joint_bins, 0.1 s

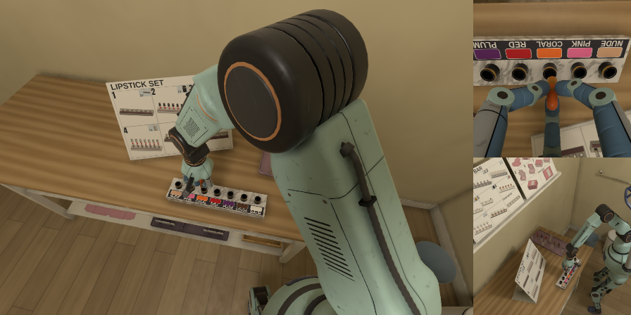R joints -38 35 107 -7 31 -2, 384 307 100, 4 3 -100, 70 71 5, 9, tips 0 -12 146, 10 6 146, -12 7 146. Torso joints 305. Base. Head -3 56. Camera 41 207 746, 56 -3 -83, -5 -100 0

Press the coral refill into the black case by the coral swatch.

128 129 128 128 127 128 0 128 128 128 128 128 128 128 128 128 128 128 128 128 128 128
